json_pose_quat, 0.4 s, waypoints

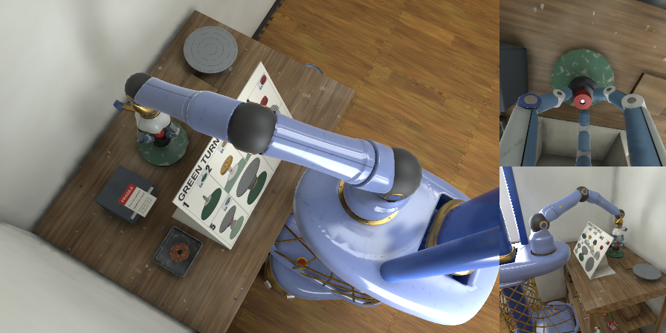R 639 93 89, 0 0 -100, -30 -95 0, 38, tips 0 -27 146, 23 13 146, -22 16 146. Base. Camera 228 406 1231, 12 -29 -95, -88 -48 4
{"arm": {"position": [0.639, 0.093, 0.089], "rotation": [0.001, -0.988, 0.152, 0.000], "gripper": 0.038, "thumb": [0.000, -0.027, 0.146], "index": [0.023, 0.013, 0.146], "middle": [-0.022, 0.016, 0.146]}, "base": [0.000, 0.000, 0.000]}

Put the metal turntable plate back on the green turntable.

{"arm": {"position": [0.639, 0.093, 0.096], "gripper": 0.040, "thumb": [0.000, -0.027, 0.147], "index": [0.025, 0.014, 0.146], "middle": [-0.024, 0.014, 0.147]}}
